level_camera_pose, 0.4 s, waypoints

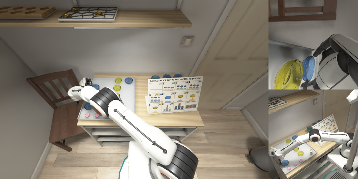R -387 789 675, 49 68 55, -74 -1 67, 65, tips 21 7 177, 21 126 178, 9 62 106, -15 57 94, -30 55 85. Base. Head 0 50. Camera 828, 0 77 64, 100 0 0
R403697419549568555426499567065t500500500i500500500m500500500r500500500l500500500 B500500500 E500500

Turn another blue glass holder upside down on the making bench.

R403699419548568555426499567065i500499500m501500500
